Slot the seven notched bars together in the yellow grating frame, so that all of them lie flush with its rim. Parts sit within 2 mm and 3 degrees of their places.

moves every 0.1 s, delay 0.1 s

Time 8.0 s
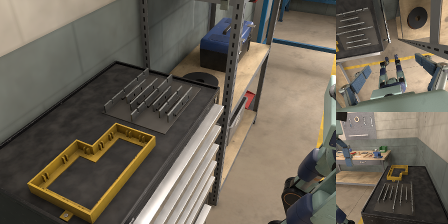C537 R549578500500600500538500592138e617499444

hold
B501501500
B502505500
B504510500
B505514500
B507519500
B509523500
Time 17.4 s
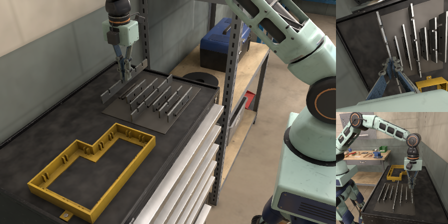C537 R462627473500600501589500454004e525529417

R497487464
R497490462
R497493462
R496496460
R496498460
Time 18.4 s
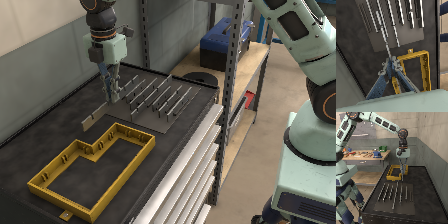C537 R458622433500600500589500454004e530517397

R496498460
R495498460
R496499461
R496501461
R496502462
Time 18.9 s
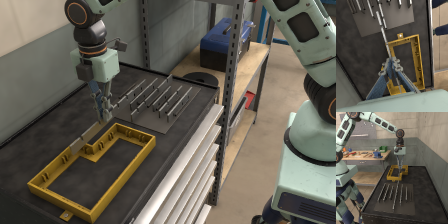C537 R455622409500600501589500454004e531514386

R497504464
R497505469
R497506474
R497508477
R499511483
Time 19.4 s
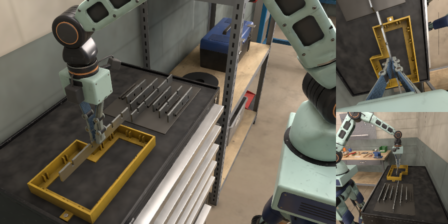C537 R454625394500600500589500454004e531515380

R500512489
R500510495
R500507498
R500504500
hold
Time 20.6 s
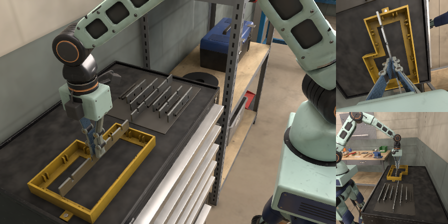C537 R454632390500600500589500454004e529517378

R500504499
R501504500
R501503500
R500501500501500499500
hold
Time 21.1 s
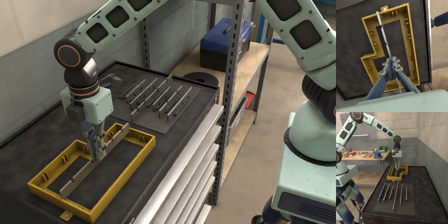C537 R454634389501600500589499454004e528518378

hold
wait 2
R499499500
R499500500
R500501500
R500502500
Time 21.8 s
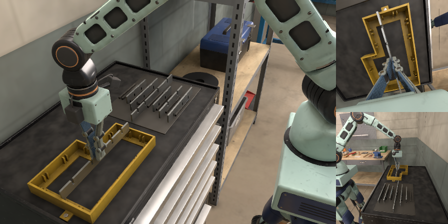C537 R453634389501600500589499454004e527518378

R500503500
R500504500
R500505500
R500506500
R500506500
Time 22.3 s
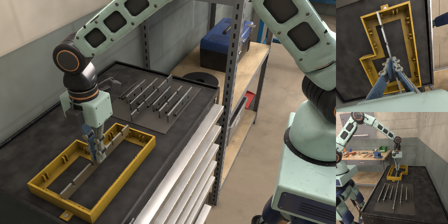C537 R453637389501600500589499454004e526519378

R501506500
R501505500
R500503500
R500501500
hold
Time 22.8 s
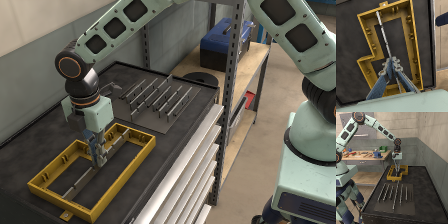C537 R454640389501600500589499454004e525520378

hold
R500500500500500500516
hold
hold
hold
hold
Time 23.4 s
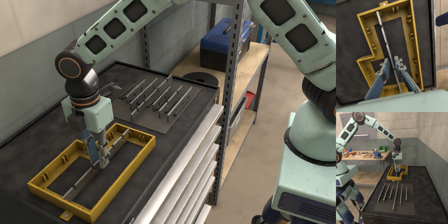C537 R454640389501600500589499454022e525520378

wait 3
R500497500
R500494500
R500488500
R501485502
R503483506
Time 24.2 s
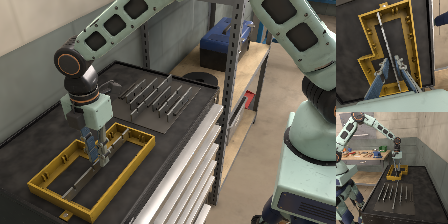C537 R454637389501600500589499454022e526519378

R505483511
R508484519
R511487526
R513489533
R514491537
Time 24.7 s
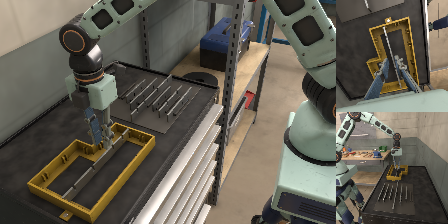C537 R458628399501600500589499454022e532514382

R514494539
R515497540500500500500
R515499540
R516500540
R517501540
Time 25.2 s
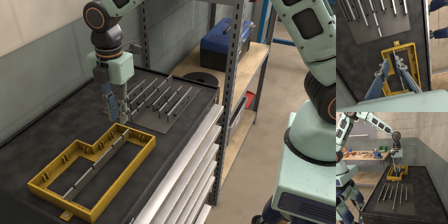C537 R465626418501600500589500454022e535512389

R517500540
R517500541
R517500541
R517501541
R516502540500500500500
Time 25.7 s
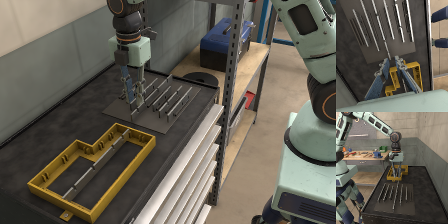C537 R475626443501600500589499454022e537512400

R515505538
R514507536
R514509531
R513511526
R508514520
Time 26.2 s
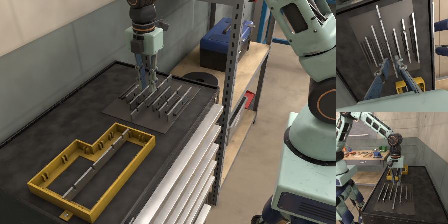C537 R484630462501600499589499454022e537515409

R505517514
R502518507
R501517502
R500513500
R500508500
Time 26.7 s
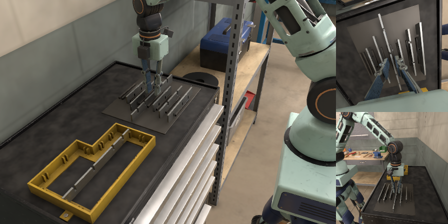C537 R486638467501600500589499454022e534519413

R500504500
hold
hold
R500500500500500500478
hold
hold
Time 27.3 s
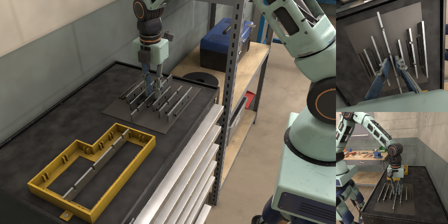C537 R486640467501600500589499454022e533520413

hold
hold
hold
hold
hold
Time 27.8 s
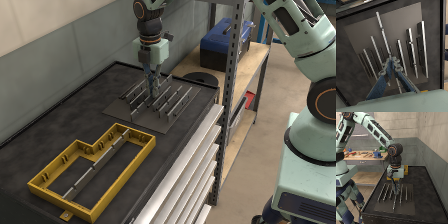C537 R486640467501600500589499454005e533520413

hold
hold
R500497500
R500493500
R500487500
R500483499
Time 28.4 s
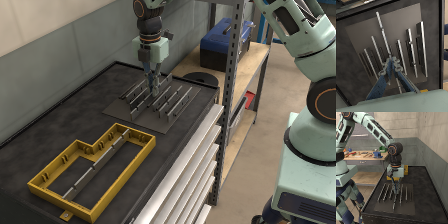C537 R486638467501600500589499454004e534519412

R499478497
R498477494500499500500
R498480490500495500500
R498485487500489500500
R498489486500485500500
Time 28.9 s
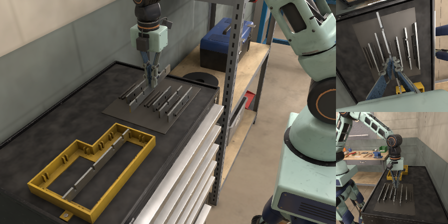C537 R485628464501600500591500459004e538515409

R497490484500482500500
R496493484499482499500
R496493483499482499500
R495495483500482500500
R495496483500482501500
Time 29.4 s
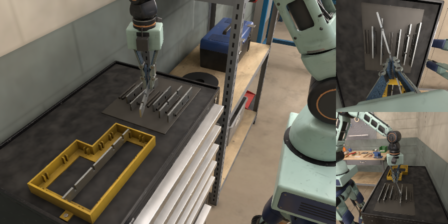C537 R483624455501600500600499491004e541512406

R495497482499481500500
R496497483499481500500
R496497483500482500500
R496497482500482500500
R496499483500482500500
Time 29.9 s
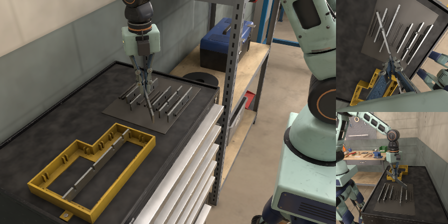C537 R480623445501600500596499529004e544509403

R496499484500482500500
R496498484500482500500
R496498483500482500500
R495499483500482500500
R495499482499482500500
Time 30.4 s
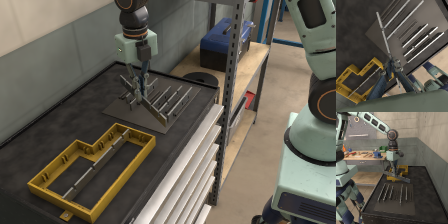C537 R478623436500600501580499560004e545508401

R495499482499481500500
R496499483500482500500
R496499484500482500500
R496498484500482500500
R496498484500482500500
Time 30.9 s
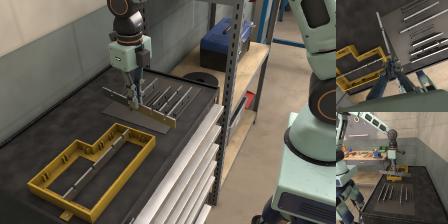C537 R475623427500600501557499582004e545507400

R496499483500482500500
R496499483500482500500
R495499483499482500500
R495499483499481500500
R495499484500482500500
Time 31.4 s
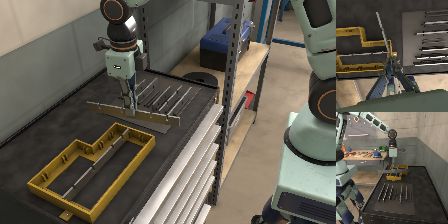C537 R473623418500600500525500597004e545507398

R496499484500482500500
R496499483500482500500
R496499483500482500500
R496500483500482500500
R497500482499481500500
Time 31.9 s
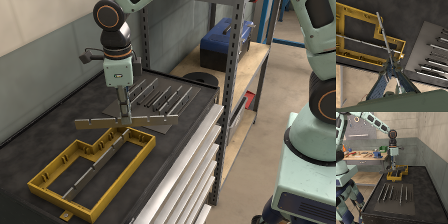C537 R470623408500600501487499599004e545507397

R497500484500482500500
R496500485500482500500
R495500483500482500500
R495501482499482500500
R496501483500482500500
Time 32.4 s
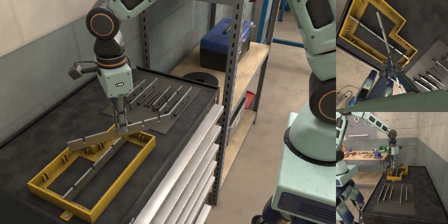C537 R468623400500600500457500590004e543508396

R496502484500482500500
R496502483500481501500
R495503483499481501500e495503504
R495504484499482500500
R495505485500482500500
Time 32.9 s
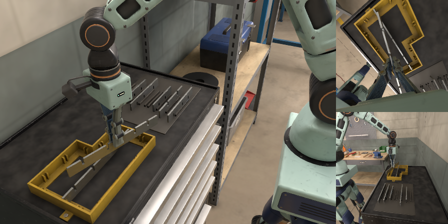C537 R466626390500600500426500567004e540510397

R496506485500482500500
R497508486500485500500
R498510490500488500500
R498509494
R500507497499498500500
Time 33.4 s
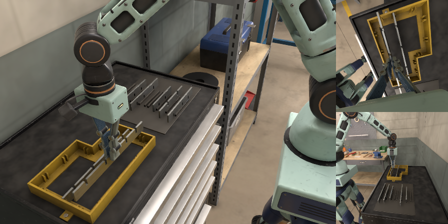C537 R464630384500600500412500547004e536512397

R500503500
hold
hold
hold
R500499501501500500500
R501500501
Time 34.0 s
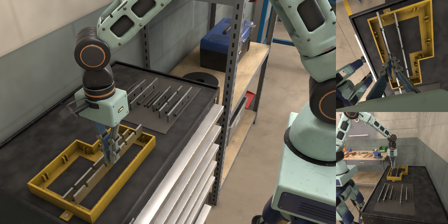C537 R464632384500600500411500546004e535513397

R501501501
R500502500
R500503500
R500503499
R501503499
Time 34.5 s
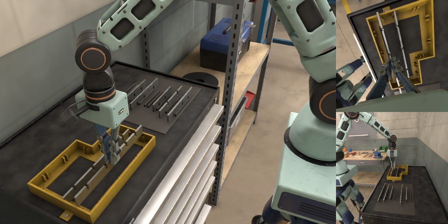C537 R464633384500600500411500546004e535513397

R501504500
R500505501
R500505501
R500504500
R500504500
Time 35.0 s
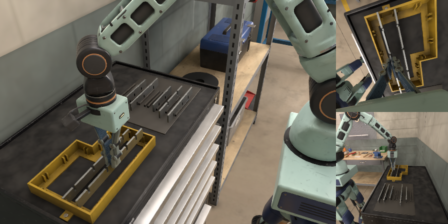C537 R464636384500600500411500546004e533514397

R500505500
R500505500
R500505500
R500505501
R500504501
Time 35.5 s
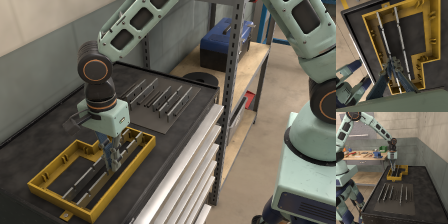C537 R464639384500600500411500546004e532515397

R500503500
R500501500
hold
hold
R500501500500500500516
hold
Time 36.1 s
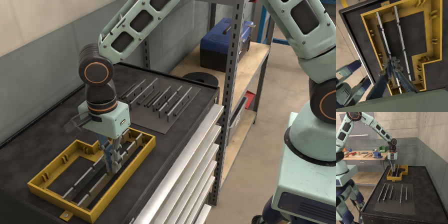C537 R464640384500600500411500546004e531516398

hold
hold
hold
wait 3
R500497501
R500494501
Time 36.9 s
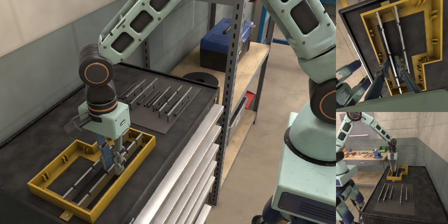C537 R464640384500600500411500546022e532516398

R500488500
R501484500
R502482504
R505482510
R509485517
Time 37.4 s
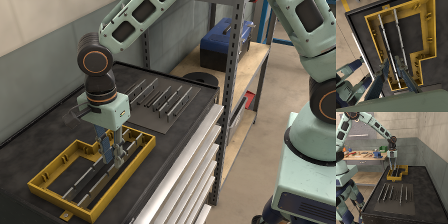C537 R464634385500600500411500546022e535513398

R513487524
R515489530
R517491535
R519494538
R521497538
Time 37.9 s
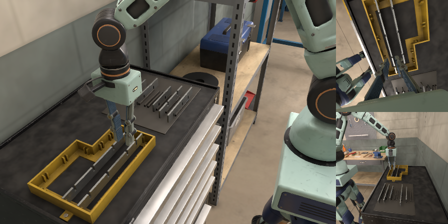C537 R473626401500600500411500546022e547507402

R520499539
R520500540
R520501539
R519501538
R518500539
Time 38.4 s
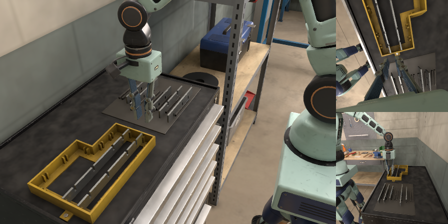C537 R484626422500600499411500546022e554505407

R518501540
R519502539
R518502539
R517504538
R516507536
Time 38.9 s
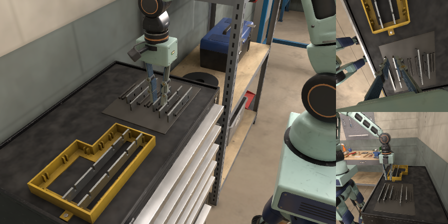C537 R494627443500600499411500546022e558506413

R514510531
R513512527
R510514520
R507517513
R503518506
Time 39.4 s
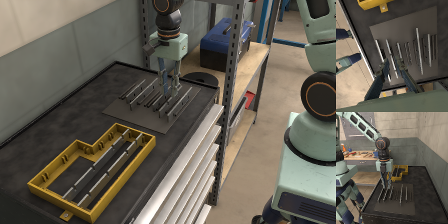C537 R500633457500600499411500546022e558509420

R502517502
R501512500
R501508500
R500504500
hold
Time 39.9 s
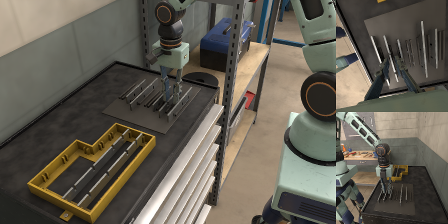C537 R501640459500600500411500546022e556511423

hold
R500500499500500500478
hold
hold
hold
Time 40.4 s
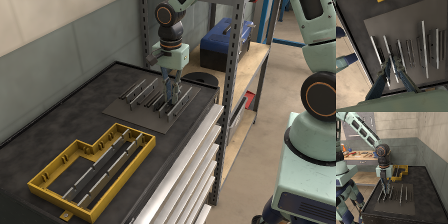C537 R501641459500600500411500546006e556511423

hold
hold
hold
hold
R500497500
R501493500
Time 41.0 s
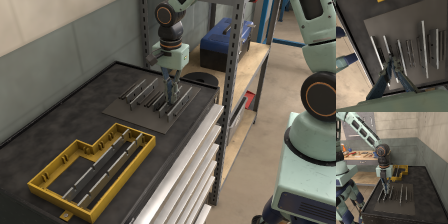C537 R501641459500600500411500546004e556511423

R501487500
R500482500
R498478498
R495477495500501500500
R492480492500506500500
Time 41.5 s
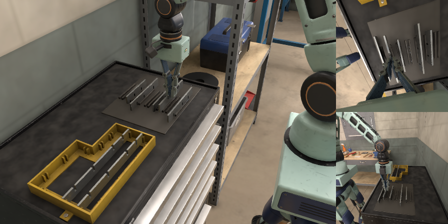C537 R501633458500600500411500546004e558509420

R488484490500511500500
R487488488500515500500
R487491487500517500500
R488493486500518500500
R487495486500519500500
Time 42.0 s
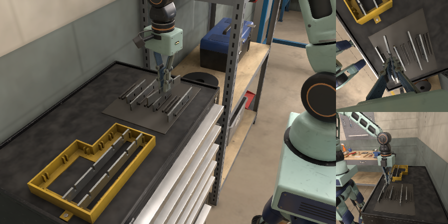C537 R495625452500600500425500567004e557506414

R487496486500518500500
R488497485500518500500
R487497484499519500500
R486497485500518501500
R485498485500518500500
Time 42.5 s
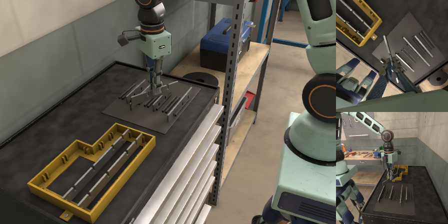C537 R488623445500600500450500587004e554506411

R486498484500518500500
R487499484500518500500
R487499485500518501500
R486498484500519501500
R486498484500519500500
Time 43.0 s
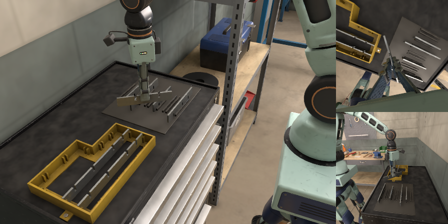C537 R481623436500600500483500598004e550507407

R487499484500518500500
R487500484499518500500
R486500485500518500500
R485500486500519500500
R486500485500519501500
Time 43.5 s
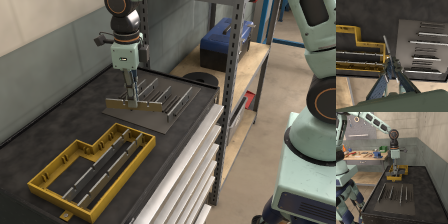C537 R473622428500600500518500598004e545508403

R487500485500519501500
R487500484500518500500
R486499485500518500500
R486499485500518500500
R486499485500518500500
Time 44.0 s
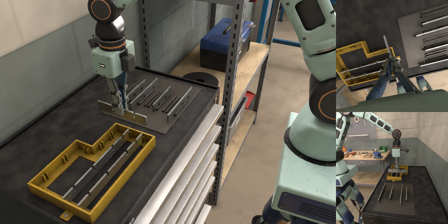C537 R465623420500600500551500586004e540510399

R486499485500519500500
R486499485500519501500
R487500485500518501500
R486500485500518500500
R486500485500518500500
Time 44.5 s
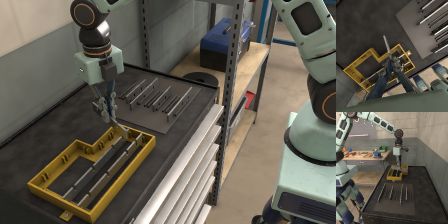C537 R458622412500600501577500563004e535513395

R486499486500518501500
R487499485500519501500
R487500486500519500500
R487501485500518500500
R487501484500518500500
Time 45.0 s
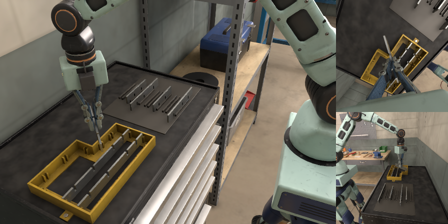C537 R449623403500600501596500529004e528517388

R487501484500518500500
R486501485500518501500
R485502485500518501500
R486502484500518500500
R487503485500518500500
